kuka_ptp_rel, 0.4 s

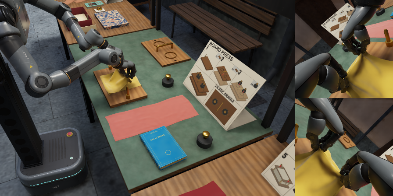R joints 16 41 -35 102 35 -49 11, 588 -167 97, 9 5 -100, 86 50 10, 0, tips 16 47 120, 24 58 124, 6 58 123, -13 54 121. L joints 46 28 -76 95 9 -62 75, 558 -60 104, 10 -3 -99, -96 27 -10, 0, tips 16 -38 124, 24 -51 125, 6 -51 125, -13 -48 121. Torso joints 781. Base. Camera 377 -1291 899, 21 73 -65, 96 -29 -1

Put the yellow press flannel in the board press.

R: PTP_REL {A1 0.65, A2 -1.02, A3 -0.68, A4 -2.46, A5 -0.09, A6 1.33, A7 -0.71}
L: PTP_REL {A1 -0.38, A2 -0.81, A3 -0.28, A4 -2.62, A5 -0.60, A6 1.94, A7 0.05}
